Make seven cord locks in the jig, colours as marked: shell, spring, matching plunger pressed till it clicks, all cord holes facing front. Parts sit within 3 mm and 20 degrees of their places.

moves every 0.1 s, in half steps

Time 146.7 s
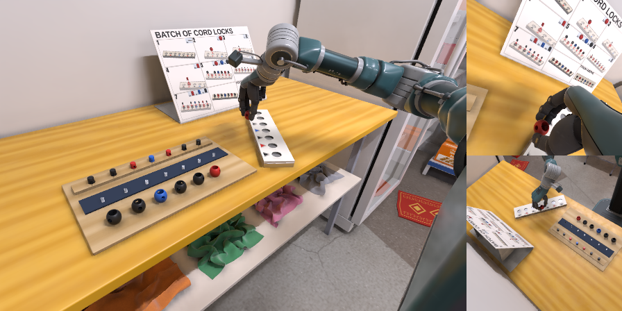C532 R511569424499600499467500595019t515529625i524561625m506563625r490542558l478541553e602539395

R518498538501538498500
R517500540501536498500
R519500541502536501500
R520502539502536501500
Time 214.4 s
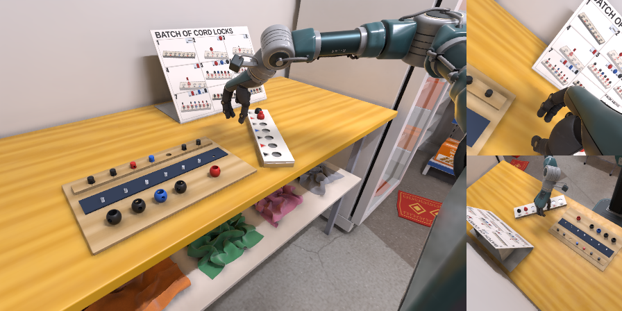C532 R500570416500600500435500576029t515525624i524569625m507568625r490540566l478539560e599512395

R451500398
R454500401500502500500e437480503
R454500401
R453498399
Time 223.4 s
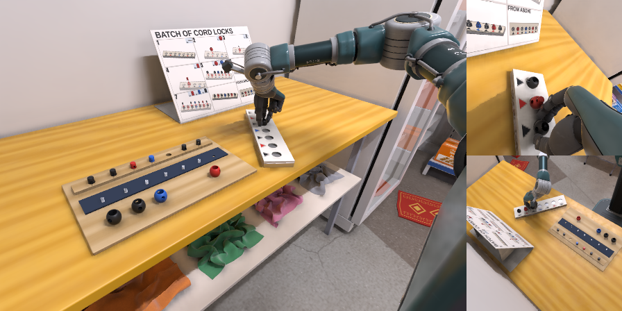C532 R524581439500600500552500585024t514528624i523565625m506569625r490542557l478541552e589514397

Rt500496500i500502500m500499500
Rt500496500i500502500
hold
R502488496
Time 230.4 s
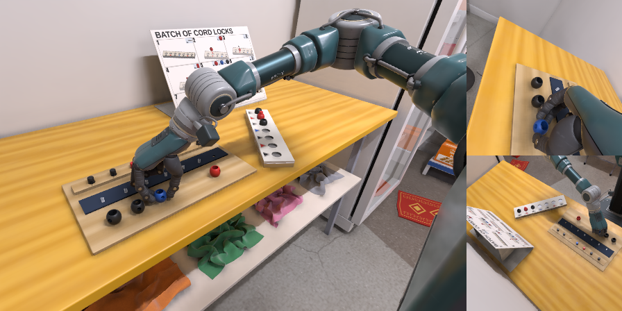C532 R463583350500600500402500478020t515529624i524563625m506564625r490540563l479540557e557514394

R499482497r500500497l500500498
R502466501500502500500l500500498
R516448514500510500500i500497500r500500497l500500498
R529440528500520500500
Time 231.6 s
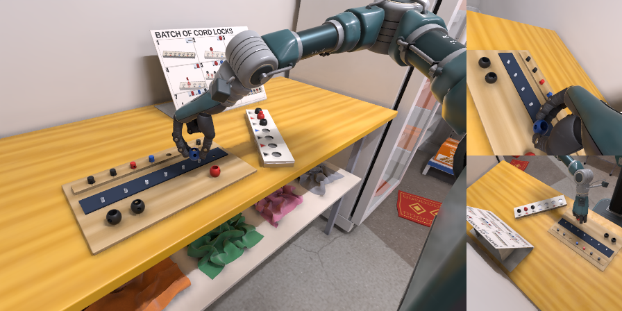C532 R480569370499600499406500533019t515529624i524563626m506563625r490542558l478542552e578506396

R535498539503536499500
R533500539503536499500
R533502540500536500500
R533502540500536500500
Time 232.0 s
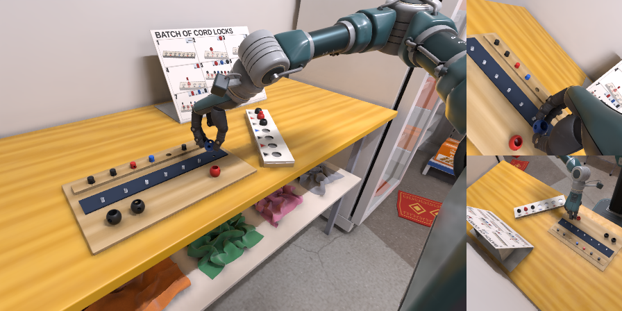C532 R487569379499600500418500557019t515529624i524563626m506563625r490542558l478542552e584507396

R534500541501536498500e522498499
R535500539501536498500e520496498
R534498543500538500500e516502498
R531498544500538500500e513504499
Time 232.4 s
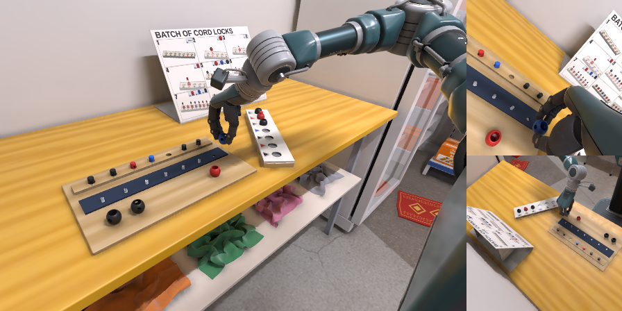C532 R495569389499600500438500578019t515529624i524563626m506563625r490542558l478542552e589507396

R532500542501536498500e515502500
R534498541501536498500e516498498
R538498538500536500500
R538498538500536500500
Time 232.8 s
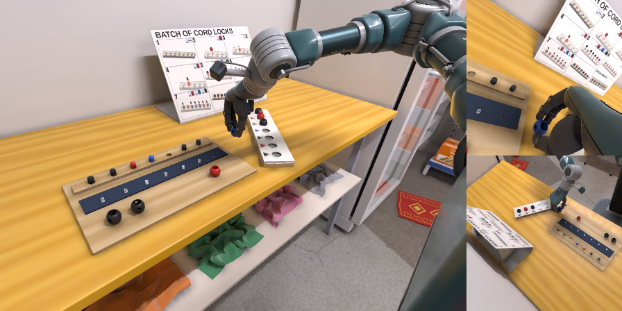C532 R502569399499600499461500592019t515529624i524563626m506563625r490542558l478542552e592507395

R537498540503536499500
R537498540503536499500
R537498540501538498500
R536500542500538500500
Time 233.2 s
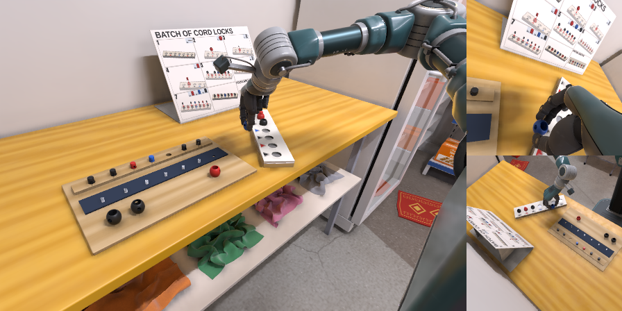C532 R511569408500600500489500599019t515529624i524563626m506563625r490542558l478542552e595508395

R532502542500536500500
R532502542501536498500
R532504542501536498500
R532508542500536500500
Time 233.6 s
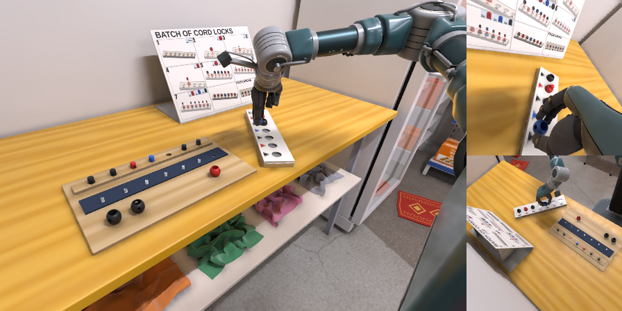C532 R518570418500600500516500599019t515529624i524563626m506563625r490542558l478542552e596509395

R536520546500532500500
R536530546501526498500e508512501
R525534528501516498500e504508502
R509528508
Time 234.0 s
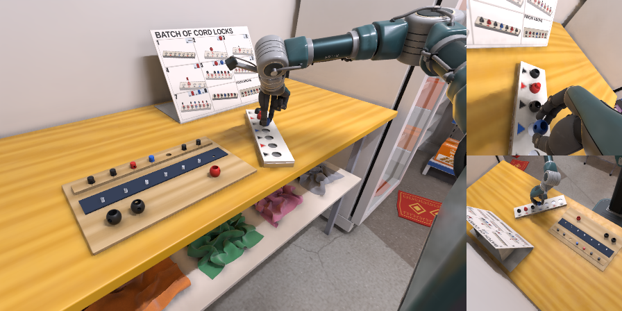C532 R525576428500600499535501594019t515529624i524563626m506563625r490542558l478542552e597511396

R503516499
R501504498502500501500
hold
hold
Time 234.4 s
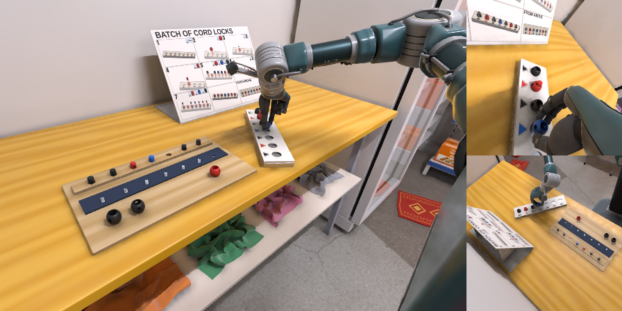C532 R525578428500600500536500593019t515529624i524563626m506563625r490542558l478542552e597512396

R502504496500502500500t502506498m500496498r500501500
R503510497500506500500
R503514497
R500512496
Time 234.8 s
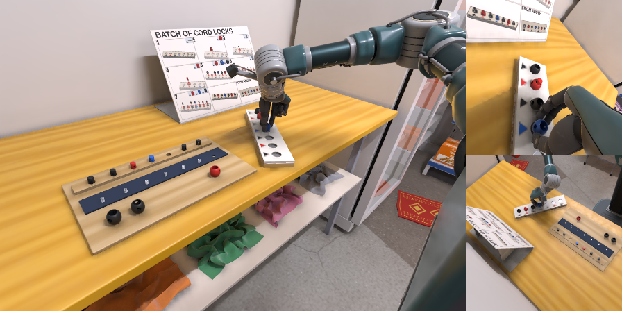C532 R526580428500600500538500592019t517528624i524563626m506563625r490542558l478542552e597513396

R499506497
hold
hold
Rt500505499m500498499
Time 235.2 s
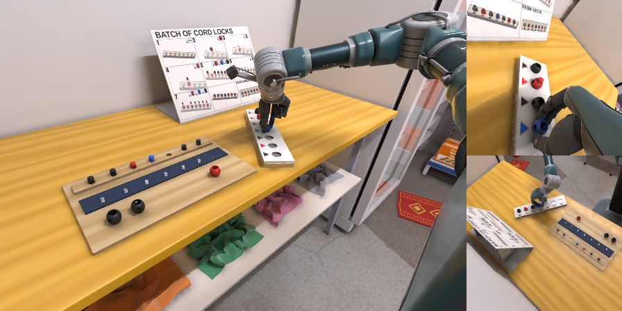C532 R525581428500600500538500592019t517528624i524562625m506563625r490542558l478542552e597513396

Rt500502500i500499500m500499500
R500500496t500499500i500501500m500501500
Rt500499500i500502500m500501500
Rt500498500i500503500m500502500
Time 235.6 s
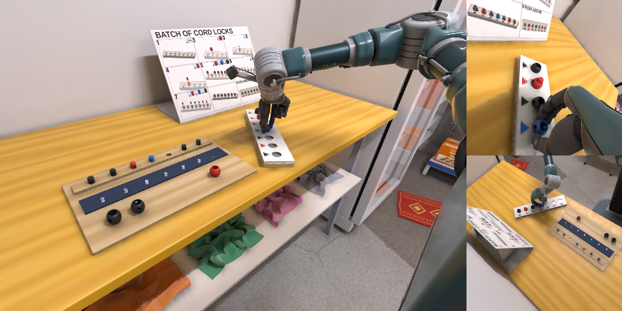C532 R525581428500600500538500593022t516527624i524563625m506564625r490542558l478542552e597513396

Rt500498500i500503500m500503500
Rt500497500i500504500
hold
Rt501497500
Ri500502501
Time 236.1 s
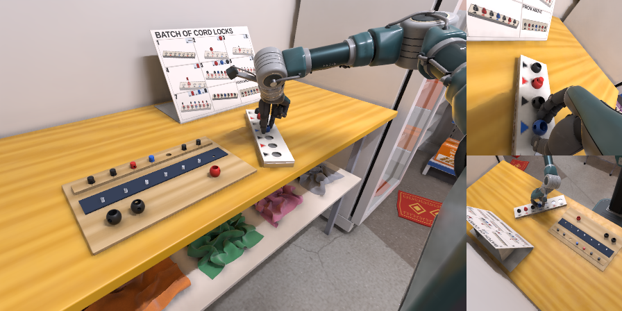C532 R525581428500600500538500593027t517524624i524566625m506567625r490542558l478542552e597513396

R501498498t501498500i500502501
R502484496t500499500
R501468494t500502500
R489454480500494500500t499502500i500502500m500502500r500499502l500499501
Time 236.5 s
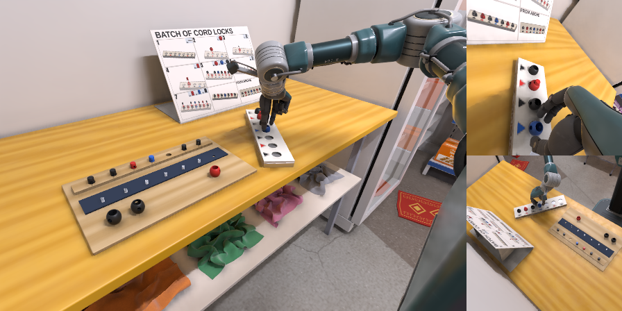C532 R525577427500600500538500593029t517524624i524568626m506567625r490542558l478542552e597512396

R474454465500488500500r500498504l501498505
R462466453500478500500t498501500i500501499r500499503
R456482446500468500500l500499503
R456488446500464500500r500500502l500500502
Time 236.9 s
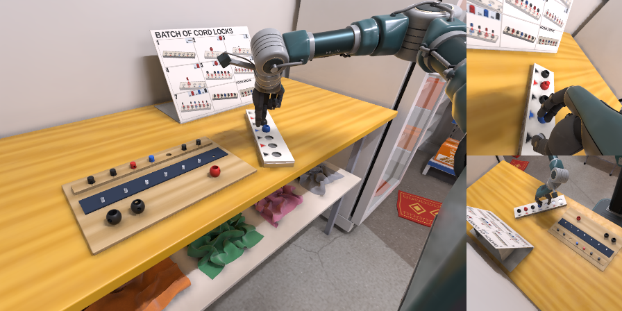C532 R517571417500600500519500598029t515525624i524569625m506569625r490541561l478539556e595509396

R457490448500464500500l500500502e487488499
R459494449500464500500l501499502e487488499
R461498450500464500500r500500502l500500502
R460498452500464500500
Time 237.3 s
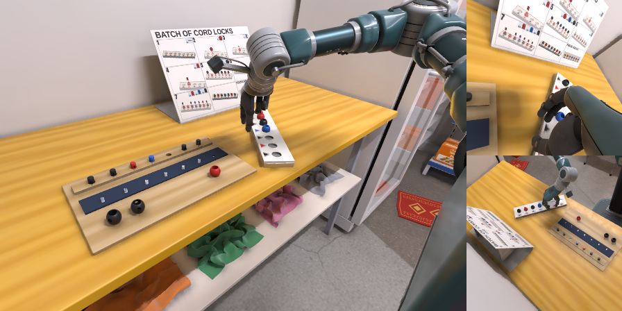C532 R508570406500600500492500600029t515525624i524569625m506569625r490541564l479539559e591507395

R461500455499464502500r500500502l500500501
R462500453499464502500r500500502
R463502451500464500500
R462500448500464500500
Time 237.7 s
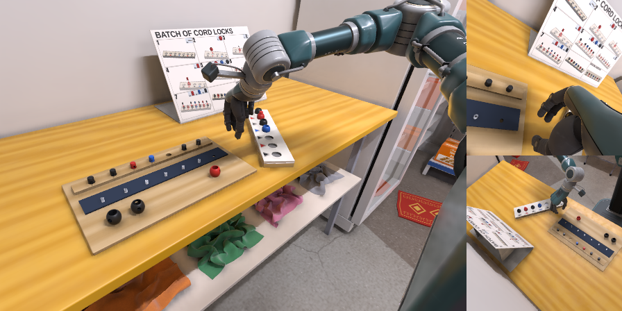C532 R500570396500600500465500594029t515525624i524569625m506569625r490541566l478539560e588507396

R460498447500464500500
R461498450499464502500r500499500e481492498
R460498452499464502500
R460496452500464500500
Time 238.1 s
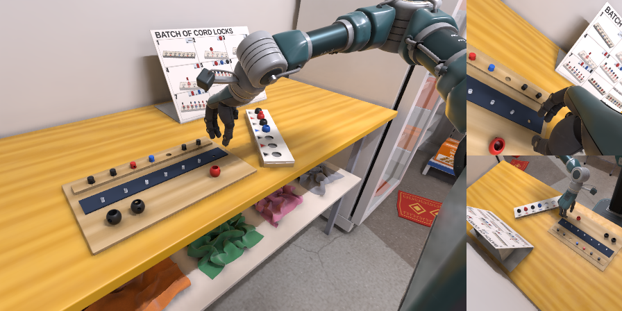C532 R491570386500600500441500581029t515525624i524569625m506569625r490540566l478539560e583505395

R461498450500464500500
R460498452499464502500
R458498451499464502500
R459500449500464500500
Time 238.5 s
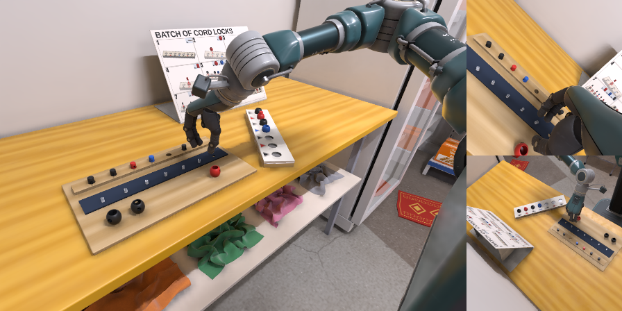C532 R482570375500600500421500561029t515525624i524569625m506569625r490540566l478539560e577505395

R460500447502464501500
R462500448502464501500
R462500448500464500500e469498495
R461500450497464501500e467500495
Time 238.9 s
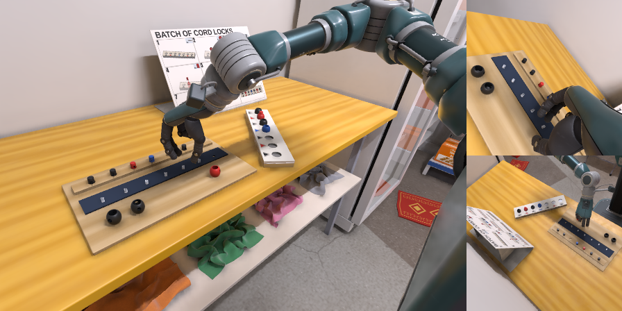C532 R473570364500600500407500537029t515525624i524569625m506569625r490540566l478539560e569505394

R461500450499464502500e467502495
R463502451500464500500e464504493
R462502448500464500500e462506492
R462504448499464502500e462510492
